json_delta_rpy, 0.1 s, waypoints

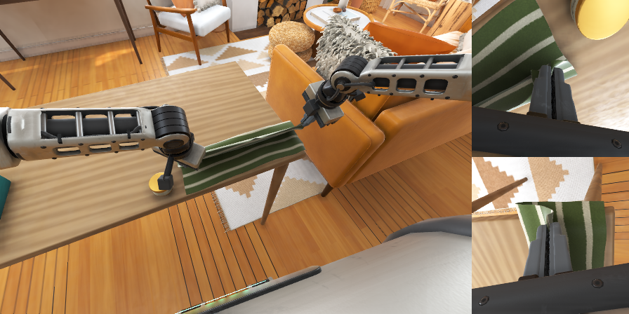R 485 -364 78, 32 3 -95, -94 -10 -32, 2. L 448 20 72, 32 3 -95, 59 78 22, 2. Base. Head -17 54. Camera 109 -21 531, 56 -17 -81, -29 -96 0

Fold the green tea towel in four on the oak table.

{"right": {"position": {"x": -3.5, "y": -0.7, "z": -5.1}, "rotation": {"roll": -0.1, "pitch": -1.0, "yaw": -0.2}, "grip": 0.00}, "left": {"position": {"x": -3.7, "y": -0.4, "z": -4.9}, "rotation": {"roll": 0.4, "pitch": -1.0, "yaw": 0.0}, "grip": 0.00}, "base": {"forward": 0.6, "left": 0.0, "turn_left": 0.0}}
